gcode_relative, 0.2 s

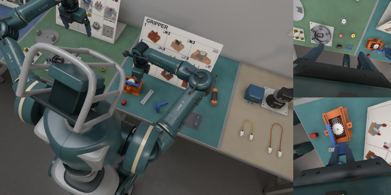R 428 -32 109, 0 0 -100, 100 5 0, 19. L 444 302 282, -1 0 -100, 1 -100 0, 110. Base. Camera -153 -279 1040, 46 16 -87, 40 -92 4

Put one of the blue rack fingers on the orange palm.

T1 G91 G1 X-1.0 Y3.4 Z-2.6 A-0.1 B0.0 C3.0 S1.2
